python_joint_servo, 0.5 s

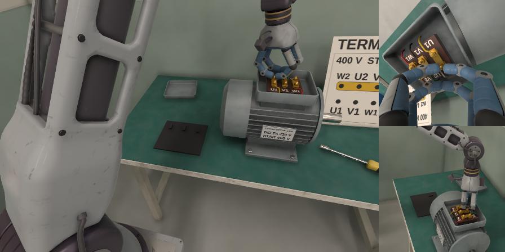R joints 26 29 86 -13 61 -78, 850 -310 226, -1 -21 -98, 52 83 -18, 5, tips 19 -10 131, 18 10 130, -18 6 129, -18 -6 129. Torso joints 305. Base. Camera 275 -215 535, 70 23 -68, 25 -96 -7
arm.servo_j([0.446, 0.510, 1.501, -0.221, 1.062, -1.367])
arm.gripper.move(0.005)
arm.move_thumb(0.019, -0.010, 0.131)
arm.move_index(0.018, 0.010, 0.130)
arm.move_middle(-0.018, 0.006, 0.129)
arm.move_ring(-0.018, -0.006, 0.129)
torso.move(0.305)
base.move(0.000, 0.000, 0.000)

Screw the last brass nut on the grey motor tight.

arm.servo_j([0.445, 0.542, 1.450, -0.245, 1.143, -0.986])
arm.gripper.move(0.000)
arm.move_thumb(0.019, -0.007, 0.128)
arm.move_index(0.018, 0.004, 0.127)
arm.move_middle(-0.018, 0.004, 0.127)
arm.move_ring(-0.018, -0.003, 0.127)
